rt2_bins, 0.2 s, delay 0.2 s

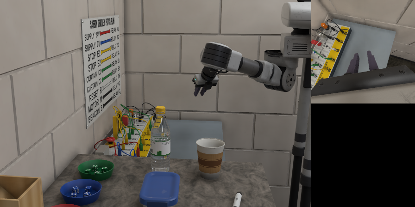R 594 -219 218, 36 -50 -79, -81 -59 0, 25. Base. Camera 363 1634 641, 23 -94 -25, -97 -24 0

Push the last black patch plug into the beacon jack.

0 128 128 128 128 128 128 197 128 128 128
